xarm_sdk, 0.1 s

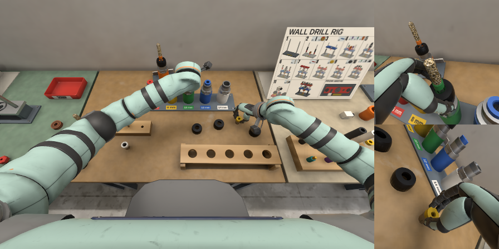R 445 -228 837, 0 0 -100, 87 50 0, 17, tips 13 24 105, 20 53 106, 5 55 105. L 576 -4 927, 33 -35 -88, -71 -70 1, 49, tips 13 -8 105, 20 -70 105, 6 -69 105. Base. Head 0 56. Camera 105 -1 1396, 49 0 -87, 0 -100 0
right.set_servo_cartesian([444.7, -227.7, 837.4, 179.9, -0.1, 119.8])
right.set_gripper_position(183)
right.move_thumb(13.2, 24.1, 104.5)
right.move_index(19.7, 53.3, 105.6)
right.move_middle(5.5, 54.7, 105.0)
left.set_servo_cartesian([575.9, -3.6, 927.2, 179.2, -28.5, -45.1])
left.set_gripper_position(519)
left.move_thumb(12.8, -7.7, 104.8)
left.move_index(20.4, -69.7, 105.3)
left.move_middle(5.8, -69.4, 105.0)
base.move(0.0, 0.0, 0.0)
head.move(0.0, 56.1)

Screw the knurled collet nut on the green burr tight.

right.set_servo_cartesian([444.6, -228.2, 837.4, 179.8, -0.1, 119.8])
right.set_gripper_position(24)
right.move_thumb(14.3, 40.0, 99.5)
right.move_index(18.5, 46.2, 103.6)
right.move_middle(5.7, 46.1, 101.4)
left.set_servo_cartesian([574.4, -5.6, 925.8, 180.0, -28.0, -23.5])
left.set_gripper_position(451)
left.move_thumb(12.9, -9.2, 104.7)
left.move_index(20.4, -64.8, 105.3)
left.move_middle(5.8, -64.4, 105.0)
